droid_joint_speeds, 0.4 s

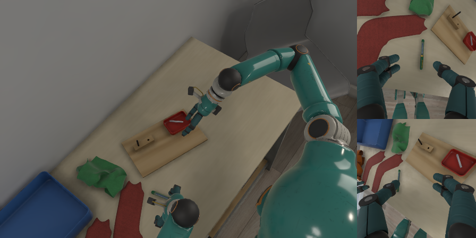R joints 75 78 -32 126 -95 69 -31, 500 -150 952, 39 46 -80, 21 -89 -40, 69, tips 0 -44 145, 12 42 147, -12 43 147. L joints 83 67 -40 141 -109 92 6, 432 130 917, 42 -20 -88, 10 -96 27, 69, tips 0 44 144, 12 -43 145, -12 -43 145. Torso joints 390. Base. Camera 182 417 2010, 29 -46 -84, -88 -48 -4

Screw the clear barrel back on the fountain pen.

done
